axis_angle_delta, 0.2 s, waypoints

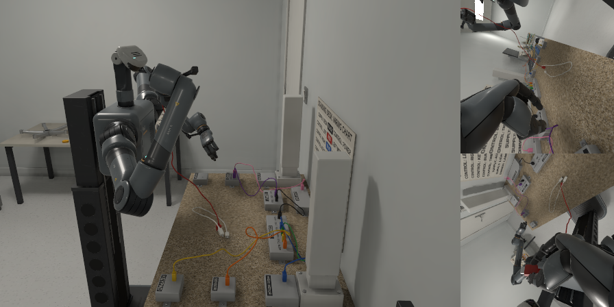R 271 -177 612, -21 95 24, 7 26 -96, 7, tips 17 29 124, 25 59 125, 6 45 64, -14 43 56. L 371 320 179, 55 -11 -83, -3 99 -15, 10, tips 17 -28 124, 25 -65 125, 6 -44 75, -13 -40 66. Base. Camera 497 -1399 808, -3 94 -34, 100 3 0

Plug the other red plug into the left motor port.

right position: 0.0 0.0 0.0; gripper: 0.0; thumb: 0.2 1.0 -0.2; index: -0.1 -1.0 -0.3; middle: 0.0 0.0 0.0; ring: 0.0 0.0 0.0
left gripper: 1.0; thumb: 0.0 0.0 -0.1; index: 0.0 0.0 0.0; middle: 0.0 0.0 -0.1; ring: 0.0 0.0 -0.1
base: 0.0 0.0 0.0
